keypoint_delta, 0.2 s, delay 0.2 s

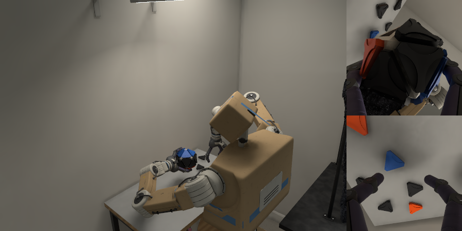R 203 917 1511, -8 100 2, -83 -6 -56, 66, tips 0 -41 146, 0 41 146. L 22 851 1410, 63 21 75, -37 -76 53, 115, tips 0 65 148, 0 -67 148. Base. Camera 1020, -2 38 93, 100 5 0

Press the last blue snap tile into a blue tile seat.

R506553518526498481502504505t500500500 L500500500506510492495488508t500470502i500548503 B500500500
